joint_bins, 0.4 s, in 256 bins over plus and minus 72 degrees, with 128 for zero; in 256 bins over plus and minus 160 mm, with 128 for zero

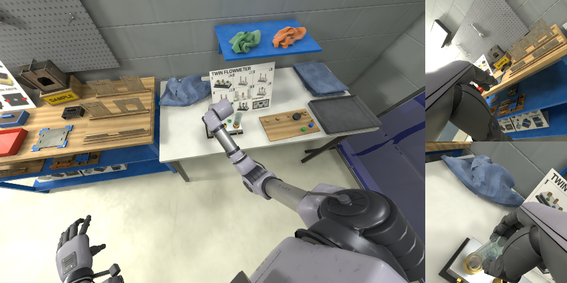R joints 23 6 91 -8 -80 24, 592 -350 957, 0 1 -100, 91 -42 0, 30, tips 16 26 124, 23 71 126, 5 72 125, -12 42 56, -28 39 52. L joints -21 21 136 2 -49 14, 434 323 1017, 48 6 -88, -88 8 -47, 96, tips 15 12 123, 26 -105 124, 5 -106 125, -16 -106 122, -40 -102 103. Torso joints 520. Base. Head -39 62. Camera 210 -40 1614, 36 -29 -88, -63 -78 0

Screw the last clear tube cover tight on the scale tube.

144 115 95 82 106 205 41 127 127 128 128 128 129 128 128 129 128 128 128 128 128 128 128 128 128 128 128 128 255 128 128 128 128 128 128 128 128 128 128 128 128 128 128 128 128 128 128 128 128 128
